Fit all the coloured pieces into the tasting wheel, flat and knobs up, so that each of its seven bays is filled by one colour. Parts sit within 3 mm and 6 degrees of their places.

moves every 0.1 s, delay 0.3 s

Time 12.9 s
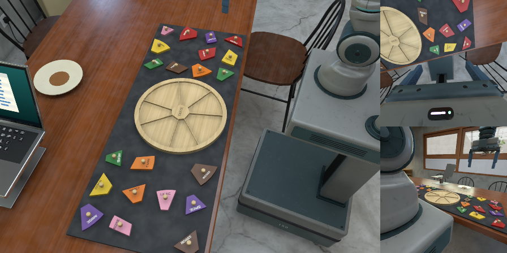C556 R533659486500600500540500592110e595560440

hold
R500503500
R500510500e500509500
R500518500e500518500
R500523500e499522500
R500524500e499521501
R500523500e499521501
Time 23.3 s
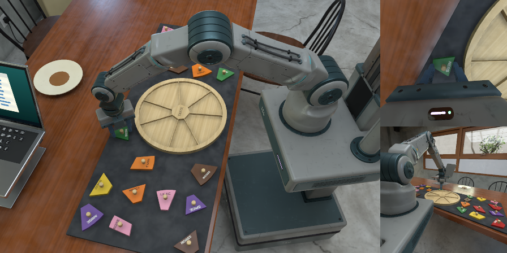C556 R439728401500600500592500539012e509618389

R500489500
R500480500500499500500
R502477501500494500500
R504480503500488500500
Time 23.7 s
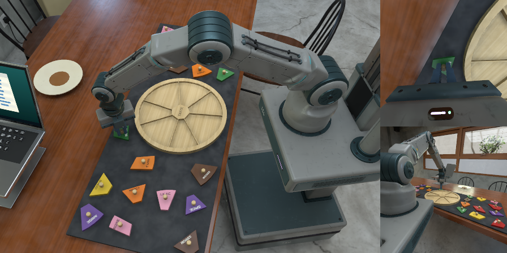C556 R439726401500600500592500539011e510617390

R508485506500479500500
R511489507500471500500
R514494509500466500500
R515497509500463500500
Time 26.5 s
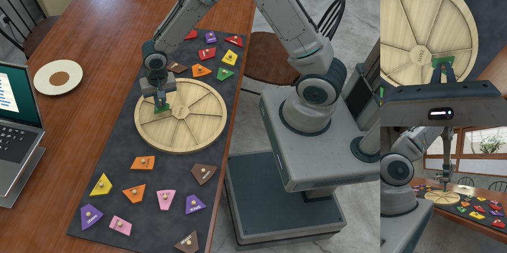C556 R472718423500600500404500471011e532596430

R501515500500499500500
R501516500
R502512499
R503508499
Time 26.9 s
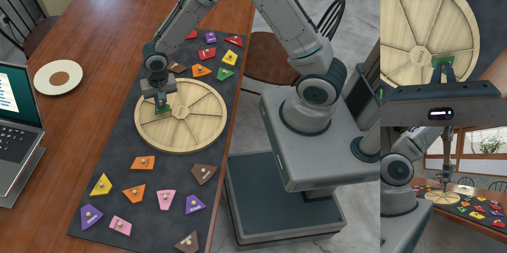C556 R473722423500600500405500470011e531598430

R504505500
R504503501
R503501500
R502501500
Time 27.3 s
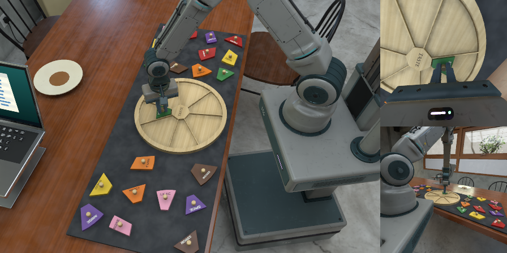C556 R474726423500600500405500470011e529599431

R502501500500500499515
R502501500500500499513
hold
hold
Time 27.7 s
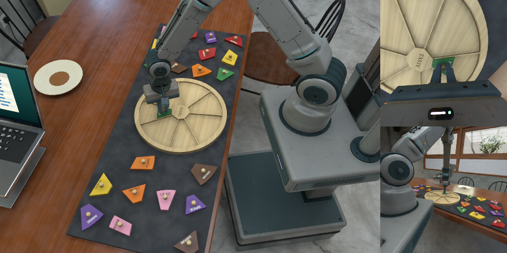C556 R474726423500600500405500470026e529599431

R500498500
R500489500
R500480501500501500500
R499481505500506500500
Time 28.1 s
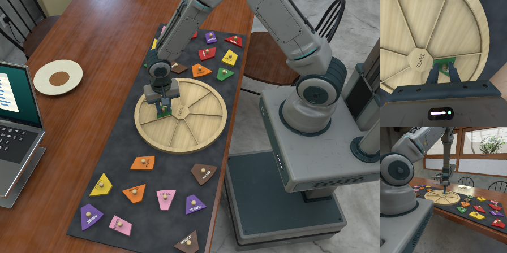C556 R475726423500600500405500470024e529599431

R497488511500513500507
R496493520500523499500
R495495526500531500510
R493497531500536500500
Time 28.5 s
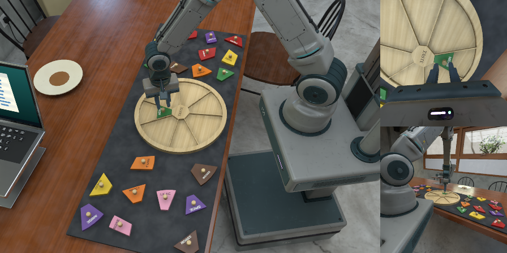C556 R474719425500600500402500479029e533596430

R493498534500540500507
R493499536500542500500
R493499536500542500500
R492499535500541500500
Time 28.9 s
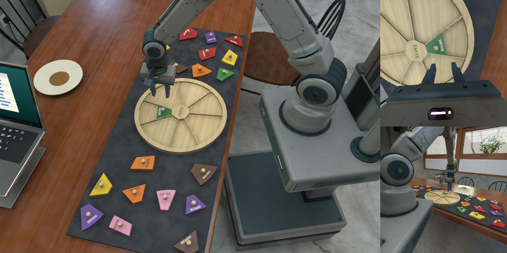C556 R471717438500600500405500532046e532597431

R493499535500541500500
R493500536500542500500
R493501536500542500500
R493502536500541500500
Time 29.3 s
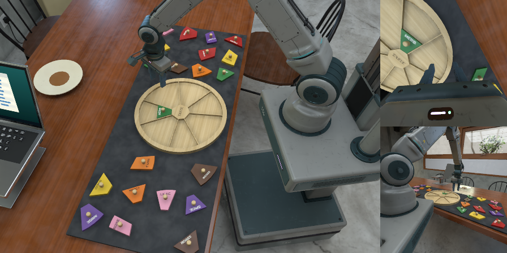C556 R468717456500600500450500586046e530600433

R493501535500541500500
R493501535500542500500
R492503535500541500500
R493505532500537500500
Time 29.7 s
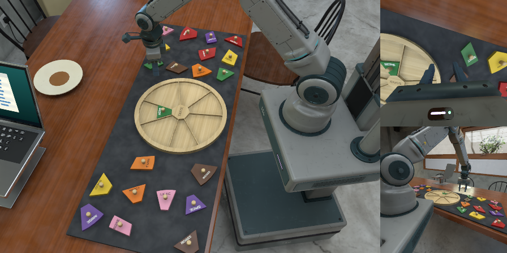C556 R464717471500600500511500599046e525605435

R495507526500531500500
R497510518500522500500
R498512512500514500500
R499509506501507500500
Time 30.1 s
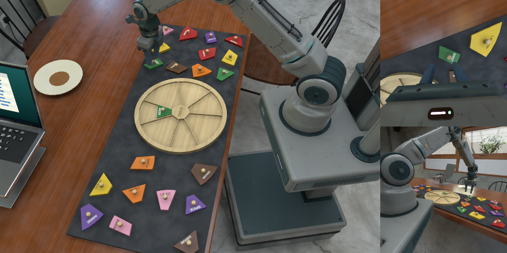C556 R462720484500600500559500581046e520613438

R500503502
hold
hold
R501508499
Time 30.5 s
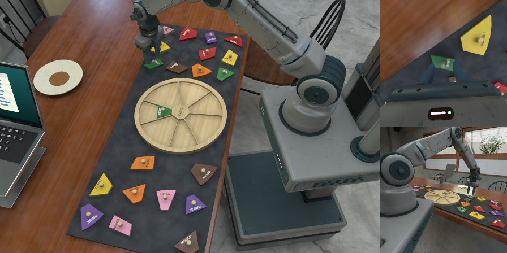C556 R461723486500600500566500575046e518617439

R501515498
R501514499
R500507500500500500460
R500502500500500500460
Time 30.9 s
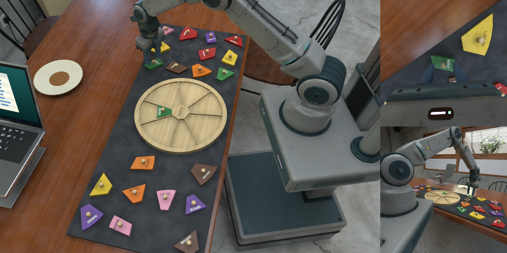C556 R461727486500600500566500575046e517618440

R500501500500500500460
R500500500500500500487
R500498500
R500489500
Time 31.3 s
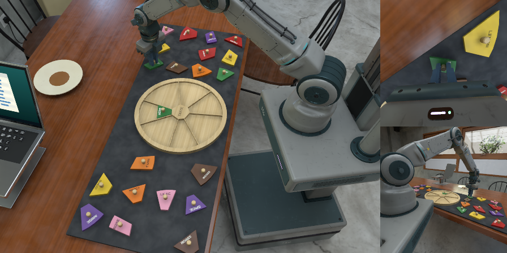C556 R461728486500600500566500575012e517619440

R500480499500499500500
R500477495500494500500
R500479489500487500500
R499483480500478500500
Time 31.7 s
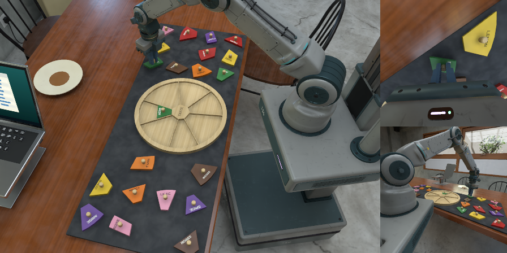C556 R461723486500600500566500575012e518617439

R499488472500470500500
R498493467500465500500
R498497465499461500500
R499498463499460500500
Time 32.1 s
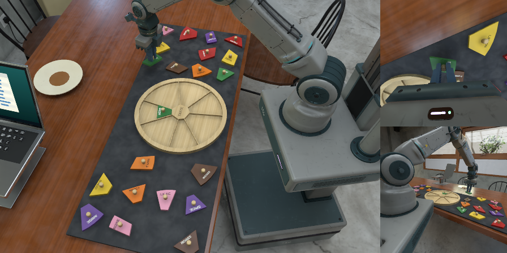C556 R461716478500600500539500592012e522610436

R499499463500460500500
R498499463500459500500
R499500463500459500500
R499500463500460500500
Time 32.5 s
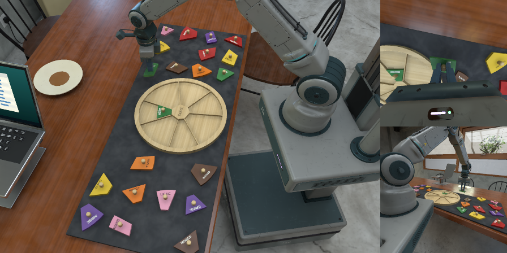C556 R461715462500600500480500598012e525604433

R499500463500460500500
R499501463500459500500
R499502464500460500500
R499503468499465500500
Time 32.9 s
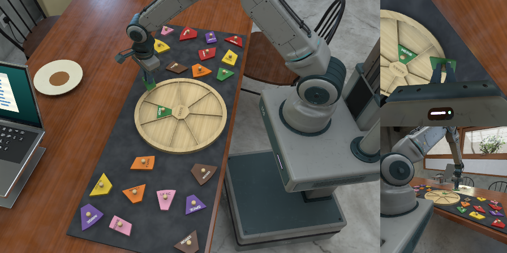C556 R460715446500600500427500568012e526602430

R498504473499470501500
R499505480500478501500
R500505487500487500500
R500504494500494500500
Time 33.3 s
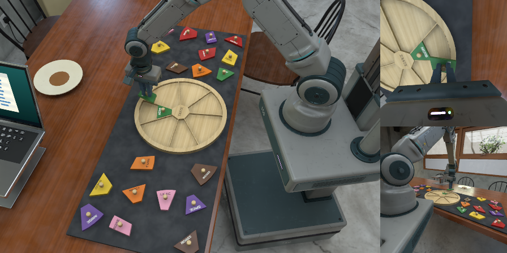C556 R460717431500600500401500516012e526601429

R500501499500498500500
hold
hold
R501507500500500506500
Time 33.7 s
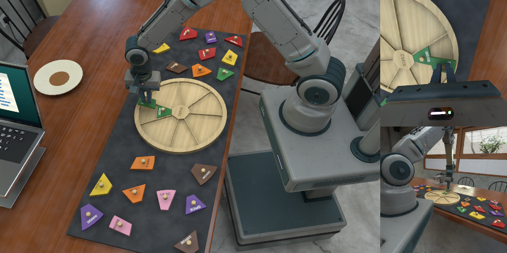C556 R460718428500600500400500507012e525602429

R502513500500500511500
R503513500500500509500
R502510500
R503507500
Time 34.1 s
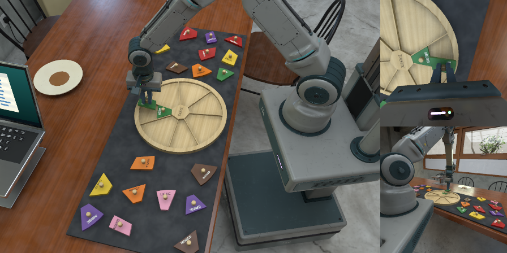C556 R460721428492600500401492507012e527601429

R504504501500501499500
R502504502500500494500
R500507503500500489500
R500506502500500491500
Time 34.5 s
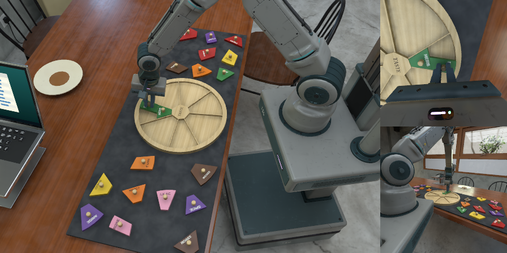C556 R461724428489599500401489508012e526601429

R501502501500500496514
R501500500500500500513
hold
hold
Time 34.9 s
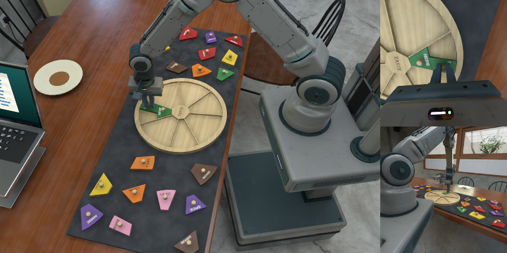C556 R461726429500600500400500508025e522605430

R500498500
R500490501
R501481501500501500500
R506481504500506500500
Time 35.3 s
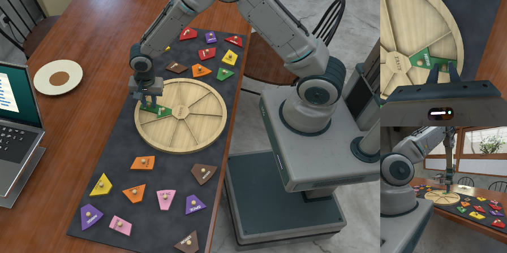C556 R461725429500600500400500508025e523605430

R514487508500513500507
R524492514500523499500
R533494520500532499508
R539495524500538500500
